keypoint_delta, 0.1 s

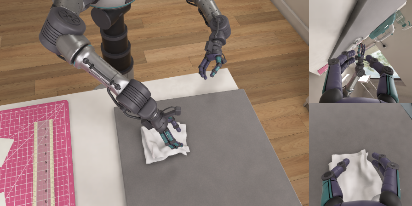R 81 602 320, 66 73 -20, -10 -18 -98, 40, tips 0 -26 96, 8 25 97, -8 25 97. L 183 590 528, -28 29 -91, 62 -67 -41, 18, tips 0 15 96, 8 -14 97, -8 -14 97. Camera 1510, 3 82 58, 100 -3 0

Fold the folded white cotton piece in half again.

R494495505496505506495505497t500500500i500500500m500501500 L500500500t500500501i500500500m500500500
